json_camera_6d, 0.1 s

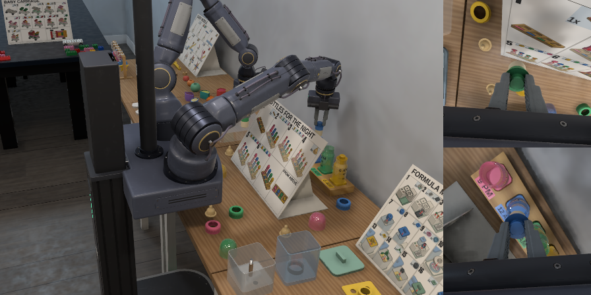R 370 -97 1816, -1 81 59, 99 9 -11, 20. L 89 -130 1812, -2 88 47, 53 41 -74, 20. Base. Camera 954, 3 -88 -47
{"right": {"position": [0.370, -0.097, 1.816], "rotation": [0.141, -0.585, 0.799, 0.990, 0.092, -0.108], "gripper": 0.020}, "left": {"position": [0.089, -0.130, 1.812], "rotation": [0.846, -0.232, 0.480, 0.533, 0.409, -0.741], "gripper": 0.020}, "base": [0.000, 0.000, 0.000]}

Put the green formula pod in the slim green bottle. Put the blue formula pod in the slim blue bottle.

{"right": {"position": [0.370, -0.083, 1.825], "rotation": [0.141, -0.585, 0.799, 0.990, 0.092, -0.107], "gripper": 0.014}, "left": {"position": [0.089, -0.130, 1.812], "rotation": [0.846, -0.232, 0.480, 0.533, 0.409, -0.741], "gripper": 0.014}, "base": [0.000, 0.000, 0.000]}
